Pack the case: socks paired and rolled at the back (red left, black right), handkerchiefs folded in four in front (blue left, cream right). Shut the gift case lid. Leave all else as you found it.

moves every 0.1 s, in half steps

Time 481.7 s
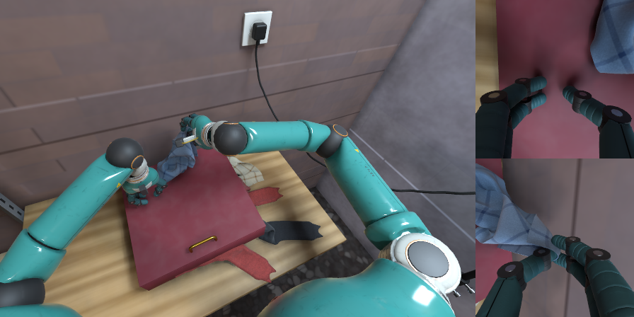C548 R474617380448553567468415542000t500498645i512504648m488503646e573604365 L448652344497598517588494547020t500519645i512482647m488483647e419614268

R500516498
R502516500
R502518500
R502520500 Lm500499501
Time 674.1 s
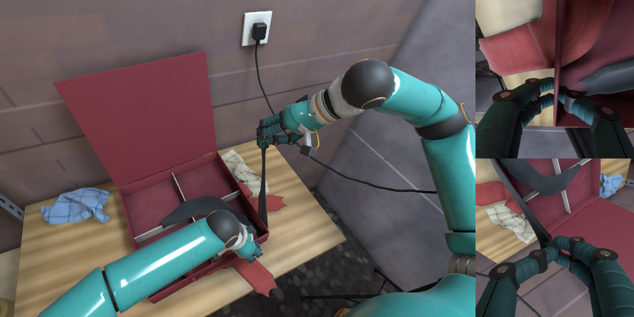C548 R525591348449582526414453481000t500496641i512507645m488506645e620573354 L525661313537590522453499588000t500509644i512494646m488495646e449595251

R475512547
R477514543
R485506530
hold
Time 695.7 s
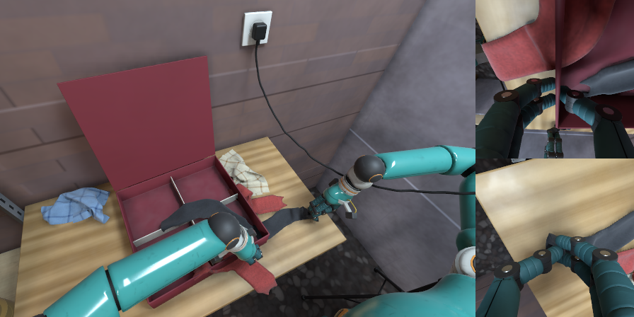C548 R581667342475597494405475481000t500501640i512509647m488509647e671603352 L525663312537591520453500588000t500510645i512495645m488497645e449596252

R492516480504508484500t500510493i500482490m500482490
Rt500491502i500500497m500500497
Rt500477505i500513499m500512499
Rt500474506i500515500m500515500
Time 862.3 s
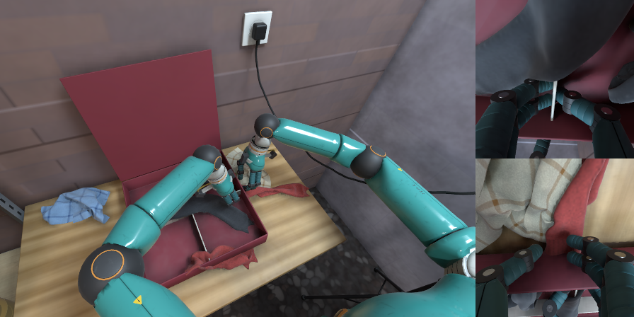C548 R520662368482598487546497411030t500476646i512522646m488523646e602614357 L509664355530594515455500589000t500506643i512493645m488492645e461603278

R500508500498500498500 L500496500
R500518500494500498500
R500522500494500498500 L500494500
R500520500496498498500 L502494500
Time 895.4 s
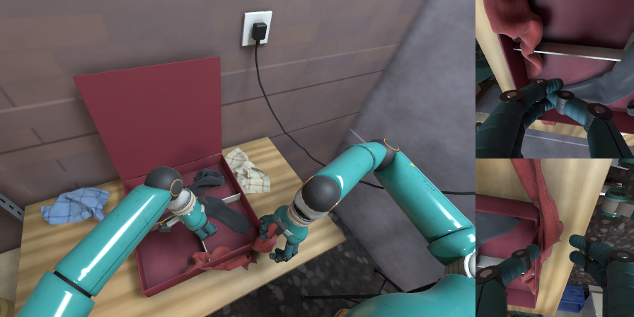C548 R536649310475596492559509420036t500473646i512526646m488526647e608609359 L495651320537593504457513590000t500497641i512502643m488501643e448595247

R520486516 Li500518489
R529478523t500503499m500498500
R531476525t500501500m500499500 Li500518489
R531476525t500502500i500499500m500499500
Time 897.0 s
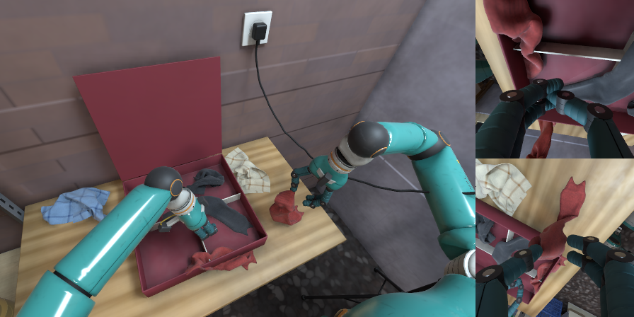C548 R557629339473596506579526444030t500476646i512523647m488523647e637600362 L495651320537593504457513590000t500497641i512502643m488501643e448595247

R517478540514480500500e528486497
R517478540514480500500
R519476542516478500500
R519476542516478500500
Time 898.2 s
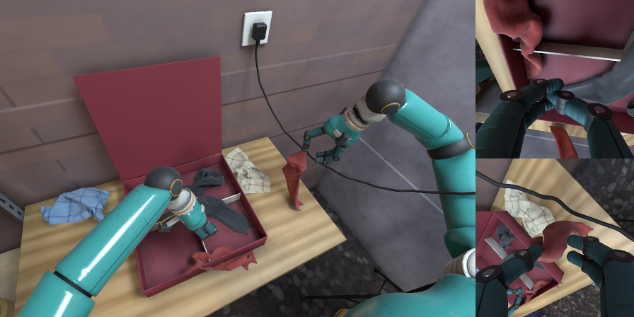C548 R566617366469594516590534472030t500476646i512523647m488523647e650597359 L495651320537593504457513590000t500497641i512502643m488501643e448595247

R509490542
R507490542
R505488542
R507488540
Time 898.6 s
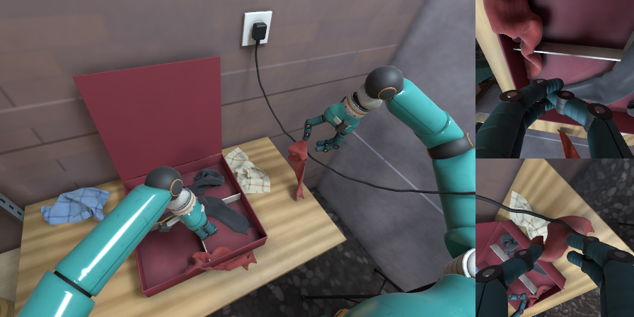C548 R567615376469594516590534471030t500476646i512523647m488523647e650597359 L495651320537593504457513590000t500497641i512502643m488501643e448595247

R509488540
R505496524
R500514496
R496526478e512506498
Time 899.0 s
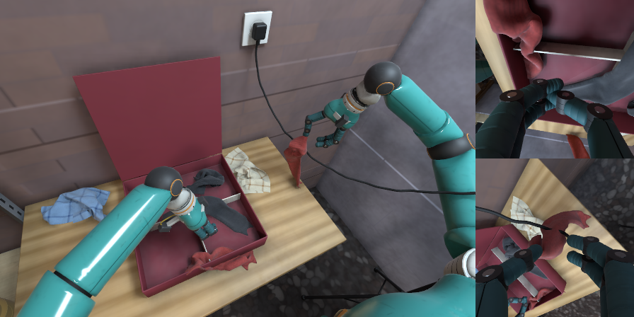C548 R568615380469594516590534471030t500476646i512523647m488523647e650597359 L495651320537593504457513590000t500497641i512502643m488501643e448595247

R497530474e516506496
R495530476 Le500500500
R495530474
R497526474
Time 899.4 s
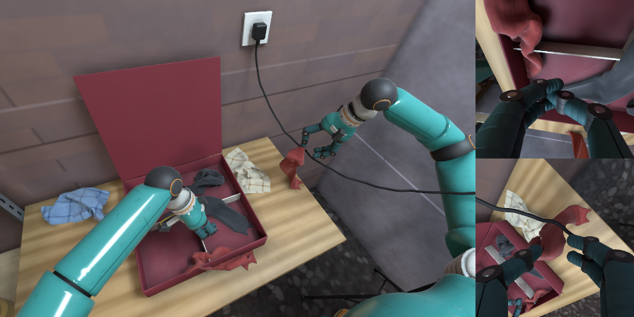C548 R567622373469594516590534472030t500476646i512523647m488523647e653598359 L495651320537593504457513590000t500497641i512502643m488501643e448595247

R499530474
R497526472498498500500
R493526472496492498500
R491526470496488496500
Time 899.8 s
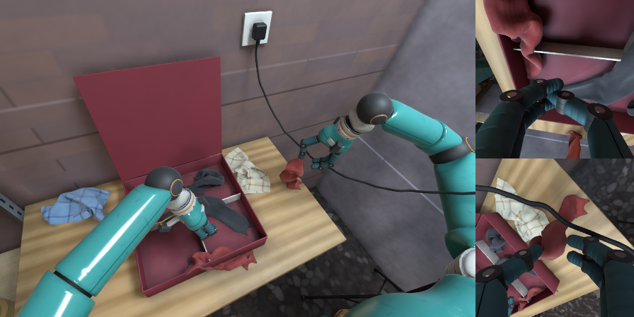C548 R566628367470594514591533474030t500476646i512523647m488523647e653601359 L495651320537593504457513590000t500497641i512502643m488501643e448595247

R493526470496488496500
R493526468496488496500
R493526468494488496500
R493526468494486496500
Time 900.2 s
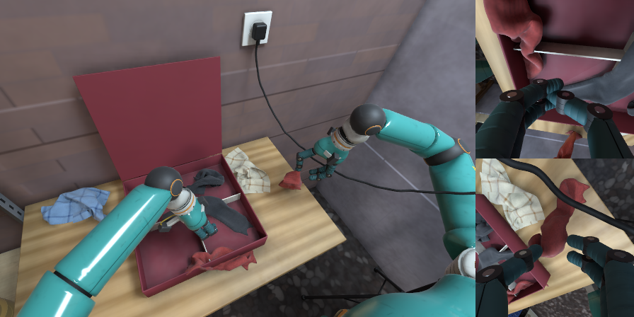C548 R565634360472596508594529482030t500476646i512523647m488523647e651603360 L495651320537593504457513590000t500497641i512502643m488501643e448595247

R491526470494486496500
R491526472496488496500
R491526472496488496500
R494520478496490496500
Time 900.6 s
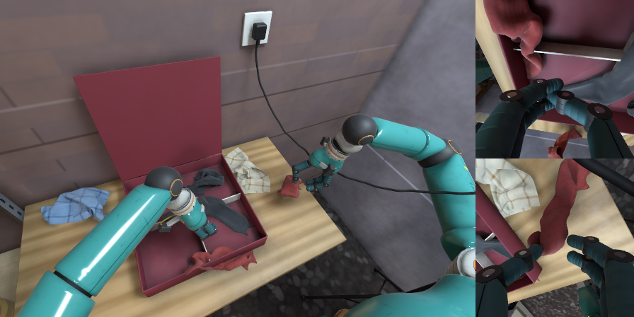C548 R563639354474597502596526490030t500476646i512523647m488523647e649606360 L495651320537593504457513590000t500497641i512502643m488501643e448595247

R496510488
hold
hold
hold
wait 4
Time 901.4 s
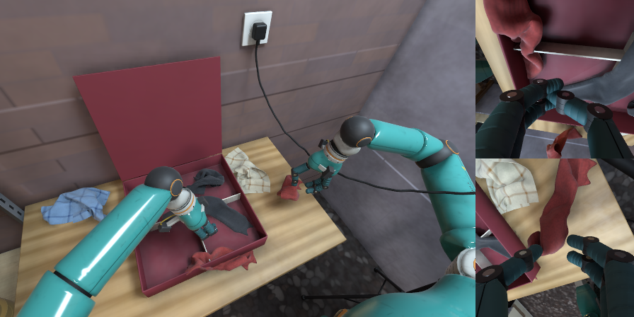C548 R562640353475597501596525491030t500476646i512523647m488523647e648607361 L495651320537593504457513590000t500497641i512502643m488501643e448595247

R502514486500494496500 L522494514498498498500
R505528472498486494500 L545488529496496496500
R505536466498484494500 L555486533496494498500
R505536466498484492500 L555486531496494498500
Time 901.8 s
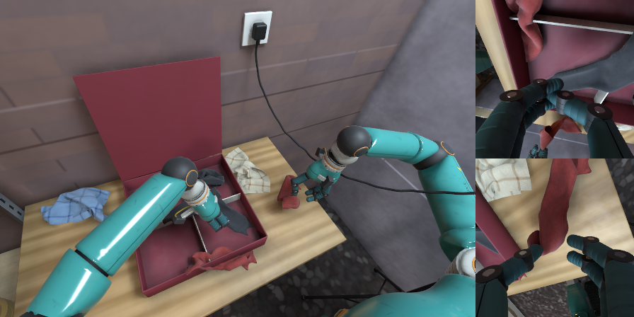C548 R563646347479598499598521499030t500476646i512523647m488523647e647609361 L504648325538592503455516588000t500497641i512502643m488501643e450595254

R505536464498482492500 L555486529496494498500e521490550
R505536466498482492500 L555486531496496498500
R505534468498484492500 L555486531496496496500
R505532468498486494500 L553488529496496496500
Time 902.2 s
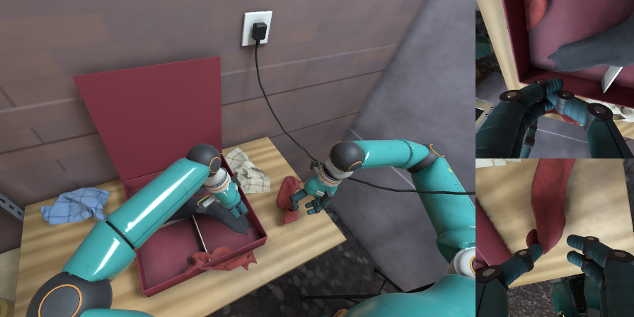C548 R565654340485599495598515512030t500476646i512523647m488523647e644613362 L516645332540592501452520586000t500497641i512502643m488501643e455594265

R507532468498490496500 L553496525
R509532468 L557504523
R511530468 L555508523e525496539
R511528468 L555510523
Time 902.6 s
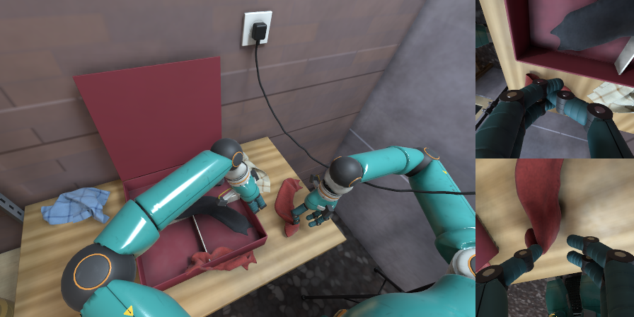C548 R567660333487599494598514515030t500476646i512523647m488523647e643617362 L528646337540591501452521585000t500497641i512502643m488501643e460594275

R511528470 L556508521
R509530470 L556510521
R511530468 L556508521
R511526470 L552506519e531500535
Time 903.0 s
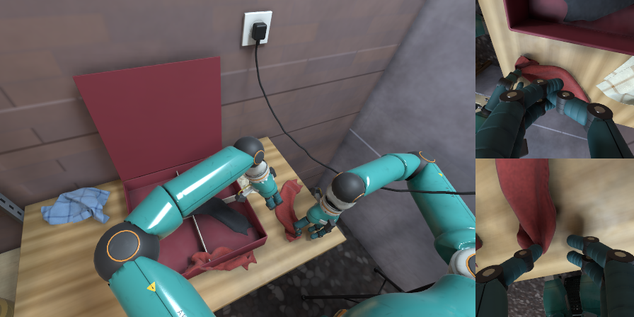C548 R569667326487599494598514515030t500476646i512523647m488523647e643621361 L541648342540591501452521585000t500497641i512502643m488501643e467595284

R508516482 L532504513e522492520
L510502504e508494506
Re502494500
hold
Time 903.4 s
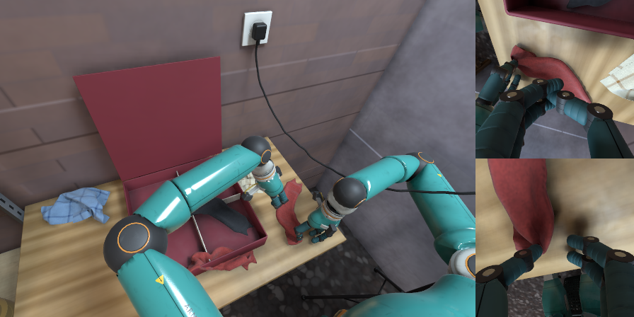C548 R570668325487599494598514515030t500476646i512523647m488523647e643622361 L543648343541591501452520585000t500497641i512502643m488501643e470594286

hold
L500502500
hold
L508510502
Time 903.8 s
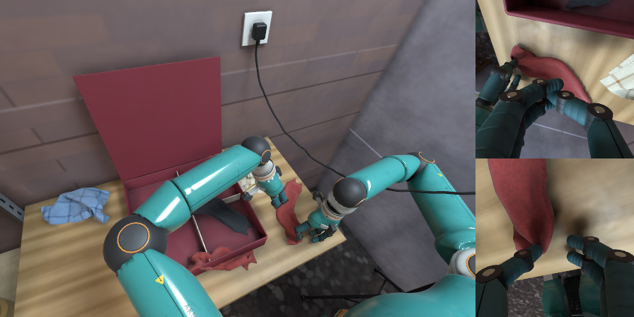C548 R570668325487599494598514515030t500476646i512523647m488523647e644621361 L543649343541591501452520585000t500497641i512502643m488501643e470594286

L524530505
L536546507
R500500500 L538548509
L538546509500498500500
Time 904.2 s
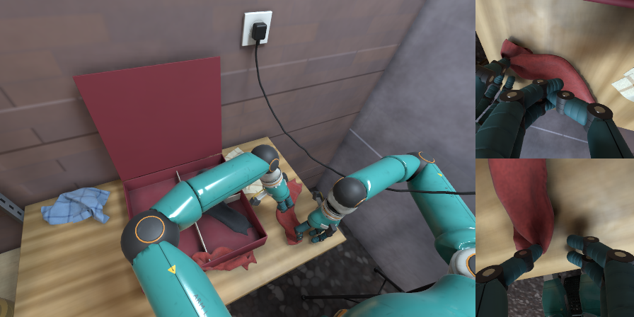C548 R570668325487599494598514515030t500476646i512523647m488523647e644621361 L551658344540591501452521585000t500497641i512502643m488501643e473598291

L538548507
L530544505
L514534502
L502526502
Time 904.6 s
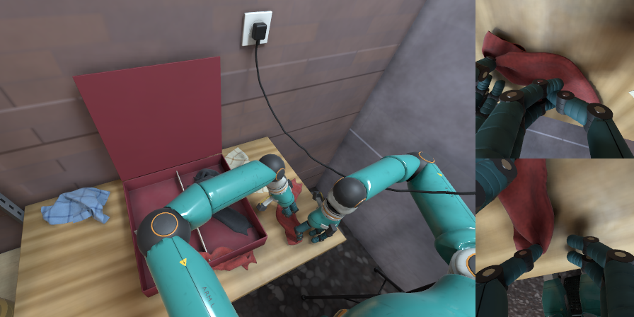C548 R570668325487599494598514515030t500476646i512523647m488523647e644621361 L556666345540591501451521585000t500497641i512502643m488501643e477603295

L502524500
L502522500
L500516500e500502500
L498510500
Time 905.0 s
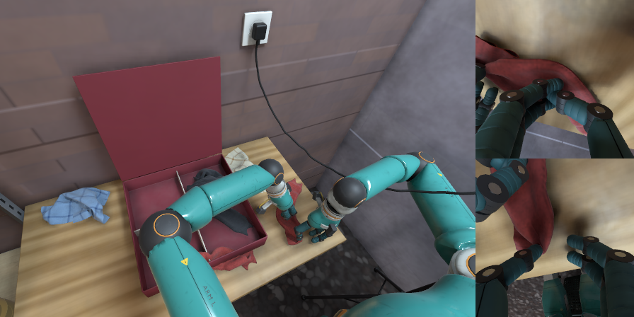C548 R570668325487599494598514515030t500476646i512523647m488523647e644621361 L556671345541591501451521585000t500497641i512502643m488501643e478605295

L498508500
hold
L498508500
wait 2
R504488494
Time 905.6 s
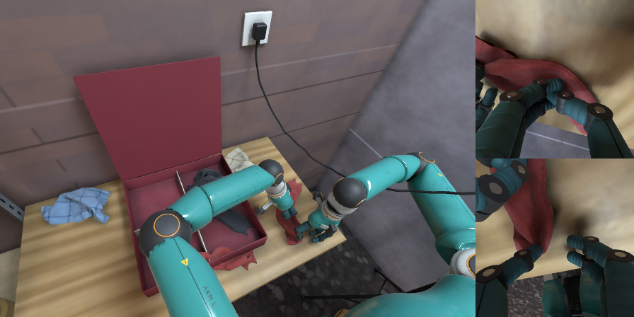C548 R570668324487599494598514515030t500476646i512523647m488523647e644621361 L556671345541591501451520585000t500497641i512502643m488501643e478605295

R506476488
R504482490
hold
L498508500
hold
R502498500
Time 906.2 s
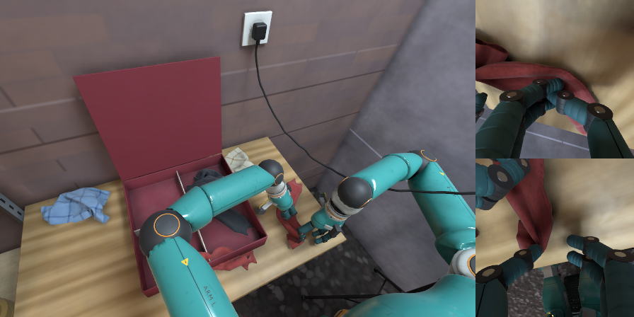C548 R570665323487599494598514515030t500476646i512523647m488523647e643619361 L556671345541591501451520585000t500497641i512502643m488501643e478605295

R504488494
R504478492
R502482494
hold
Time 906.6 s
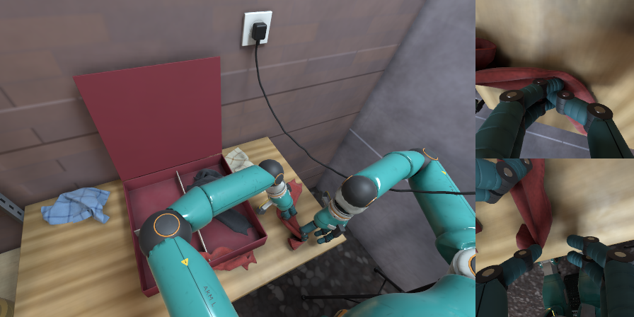C548 R571662321487599494598514515030t500475646i512523647m488523647e643617362 L556671345541591501451520585000t500497641i512502643m488501643e478605295

hold
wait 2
Rt500501500
Rt500502499
R500494498
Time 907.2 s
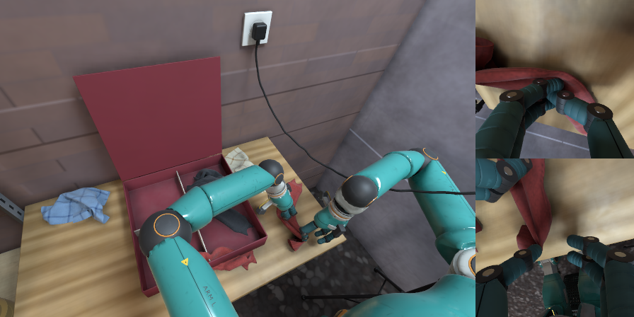C548 R571661321487599494598514515030t500476646i512523647m488523647e643617362 L556671345541591501451520585000t500497641i512502643m488501643e478605295

R502482496
R504476496
hold
hold
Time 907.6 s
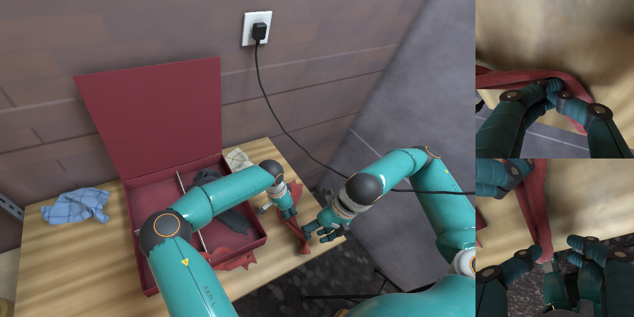C548 R572658321486599494598514514030t500476645i512523647m488523647e642615362 L556671345541591501451520585000t500497641i512502643m488501643e478605295

hold
Rt500501500
hold
hold
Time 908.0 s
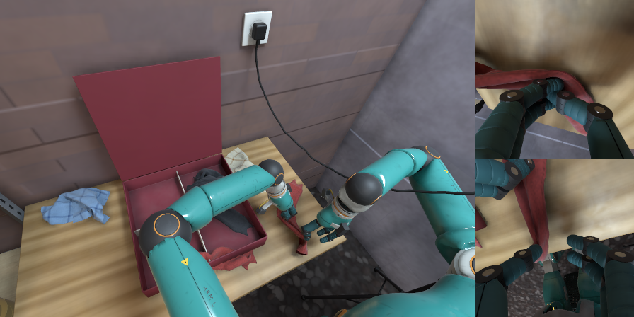C548 R572658321487599494598514514030t500476646i512523647m488523647e642615362 L556671345541591501451521585000t500497641i512502643m488501643e478605295

hold
hold
hold
hold
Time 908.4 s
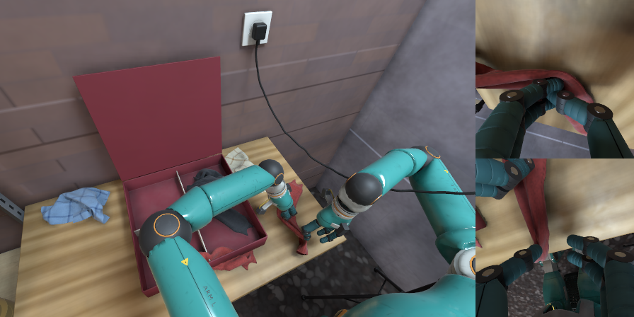C548 R572658321487599494598514514030t500476646i512523647m488523647e642615362 L556671345541591501451521585000t500497641i512502643m488501643e478605295

hold
hold
hold
hold
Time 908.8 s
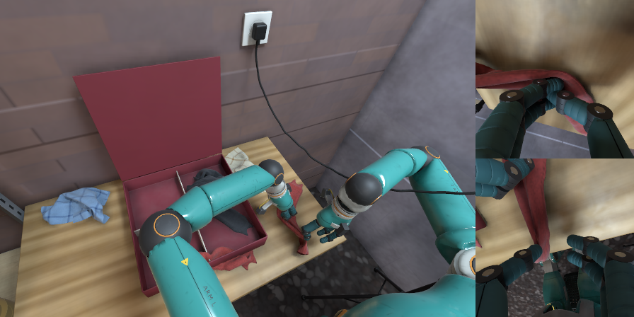C548 R572658321487599494598514514030t500476646i512523647m488523647e642615362 L556671345541591501451521585000t500497641i512502643m488501643e478605295

hold
R494484496 L498510500
R488472492 L498512500
R490480494t500502500
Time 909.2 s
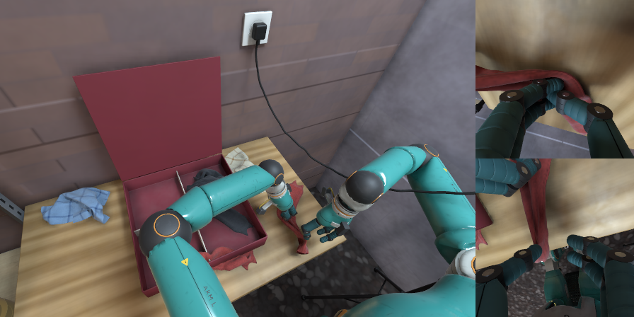C548 R570655320487599494598514514030t500475646i512523647m488523647e640614362 L556671345541591501451520585000t500497641i512503643m488501643e478605295

Rt500502499 L498512500
R500498498
hold
Rt500502499
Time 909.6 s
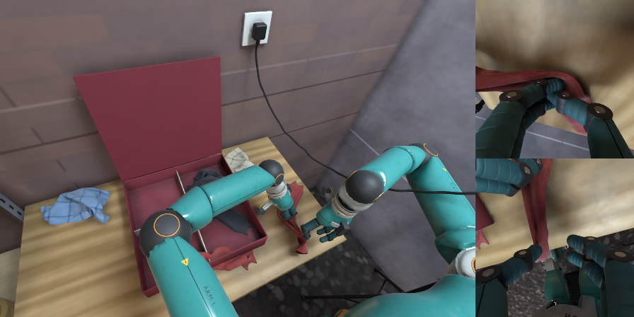C548 R570655320487599494598514514030t500476645i512523647m488523647e639614362 L556671345541591501451521585000t500497641i512503643m488501643e478605295

hold
hold
hold
R494486496
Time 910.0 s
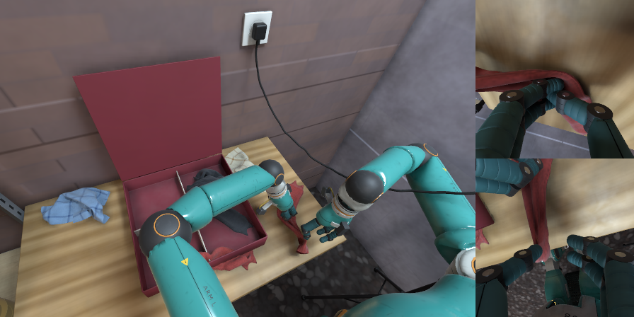C548 R570654320487599494598514514030t500476645i512523647m488523647e639614362 L556671345541591501451521585000t500497641i512503642m488501643e478605295

R488474496
R490480496
hold
hold
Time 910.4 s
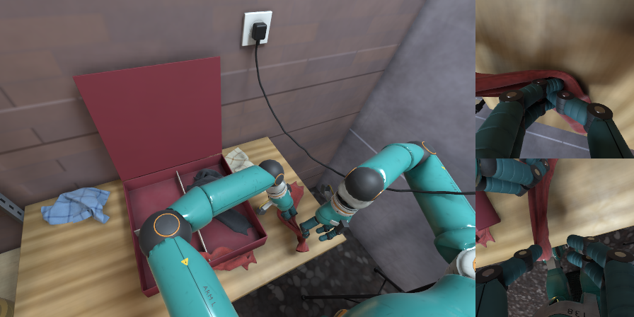C548 R568652320487599495598514514030t500476645i512523647m488523647e637612362 L556671345541591501451521585000t500497641i512502643m488501643e478605295

hold
hold
R496482498t500503500
R494470498
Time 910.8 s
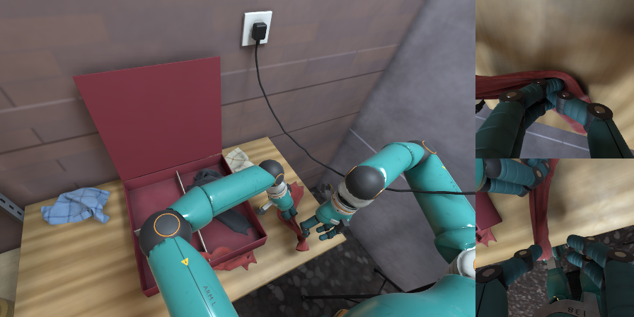C548 R568650320487599495598514514030t500476646i512523647m488523647e636611362 L556671345541591501451521585000t500497641i512502643m488501643e478605295

R494476496
Rt500502499
hold
R500494496
hold
Rt500502498
R498486496
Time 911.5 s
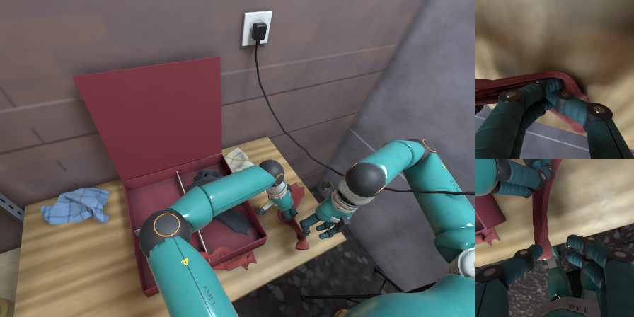C548 R567648320487599495598513514030t500476646i512523647m488523647e635610362 L556671345541591501451521585000t500497641i512502643m488501643e478605295

R496474496
R496472496
L496514504
R498490496
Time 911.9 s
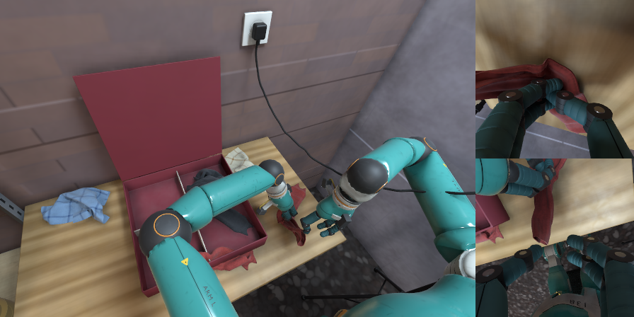C548 R567645319487599494598513514029t500477645i512523647m488523647e634608362 L556671345541591501451521585000t500497641i512502643m488501643e478605295

Rt500499500
Rt500498501
hold
hold
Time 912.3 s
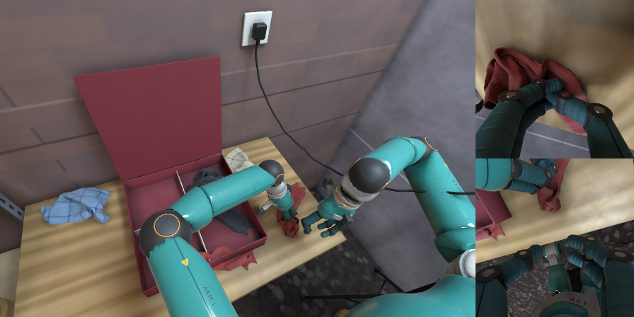C548 R567644319487599494598514515030t500476645i512523647m488523647e634608362 L556671345541591501451521585000t500497641i512502642m488501643e478605295

R498502504
hold
hold
R500502502500502500500
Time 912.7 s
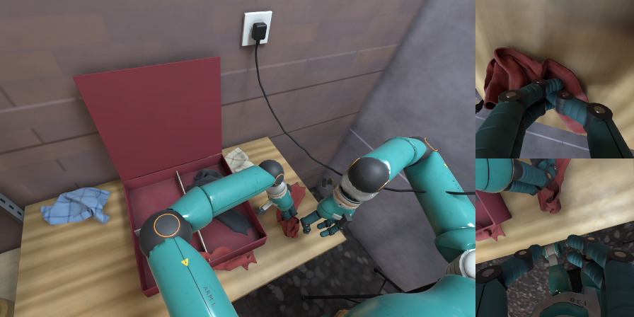C548 R567644319487599494598514515030t500476645i512523647m488523647e634608362 L556671345541591501451520585000t500497641i512502642m488501643e478605295

R502502506498514500500 L498508502
R502502510494528500500 L498504502
R502502510494534500500 L498502502
R502502510494534502500 L498498502
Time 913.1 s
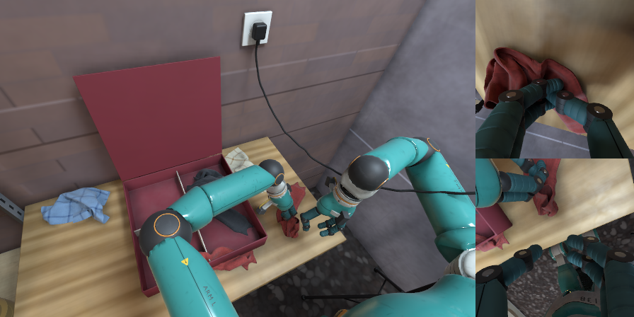C548 R567644321486599493599514497030t500476645i512523647m488523647e636608362 L556671345540591501451521585000t500497641i512502643m488501643e478605295

R502502510494534502500e520492496 L498494500
R502502510494534500500 L500490500
R502502508494532500500 L500490500
R502502510494534500500 L500490500
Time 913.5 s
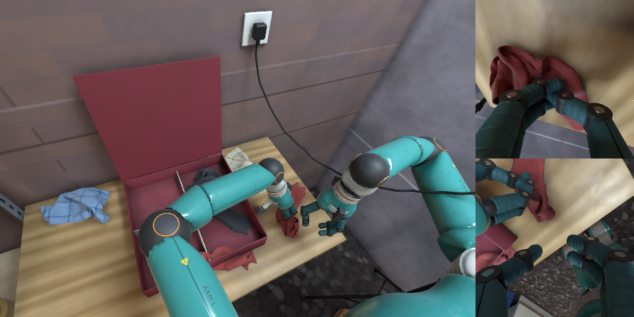C548 R567645323483598493595514472030t500476645i512523647m488523647e640607362 L556669345540591501451521585000t500497641i512503643m488501643e478604295

R502500510494534502500 L500490500
R502500510494532502500 L500490500
R502500508496532500500 L500490500
R500502508496534500500 L500490500
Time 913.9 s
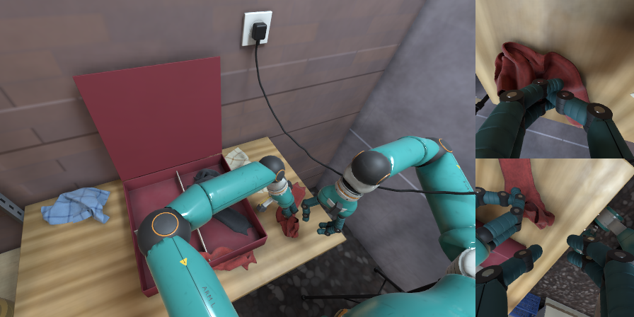C548 R568645325481598493585513448030t500476645i512523647m488523647e643607361 L556667345540591501451520585000t500497641i512503643m488501643e477603295

R500502508494534500500 L500490500
R502502508494532500500 L498486500
R502502506496518500500 L490466496
R502502502500506500500 L480442492
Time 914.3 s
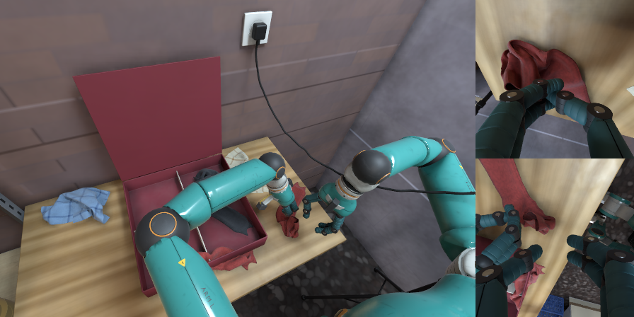C548 R568645327480598494572511431030t500476645i512523647m488523647e645607361 L555664345540591501451521585000t500497641i512503643m488501643e477601294

R500500500 L474430491e480462480
Re502494500 L470432487e481460476
L454454479e469474465
L439478473e457488455
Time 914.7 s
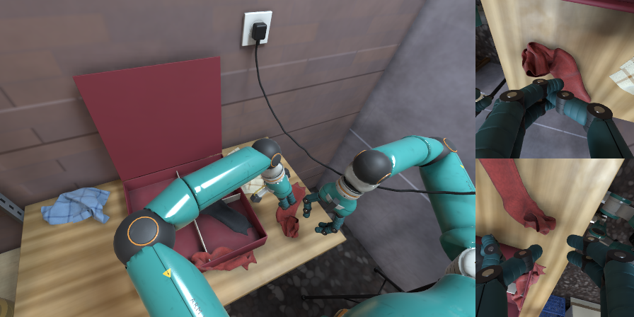C548 R568645327479598495571511431030t500476645i512523647m488523647e646606361 L548649342540591502451520585000t500497641i512503643m488501643e471594288

L431492470
L429490474
L427494472
L425496470e461500445
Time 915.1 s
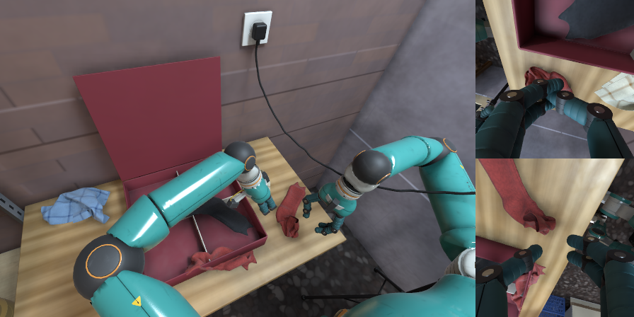C548 R568645327479598494571511431030t500476645i512523647m488523647e646606361 L532647336541591501451520585000t500497641i512503643m488501643e461594277

L427502470502504502500e465498445
L431510468504506502500e467500443
L433512466504506504500
L431510468506506504500
